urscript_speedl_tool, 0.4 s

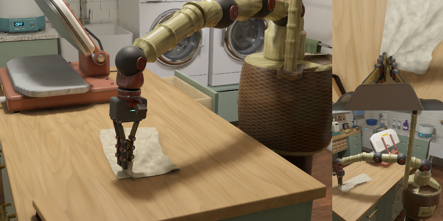R -110 567 1266, -7 100 -7, 86 10 51, 5. Camera 1505, 0 32 95, 100 0 0

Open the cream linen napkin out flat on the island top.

speedl(in_tool([0.000, 0.000, 0.000, 0.00, 0.00, 0.00]), a=5)
rq_move(190)
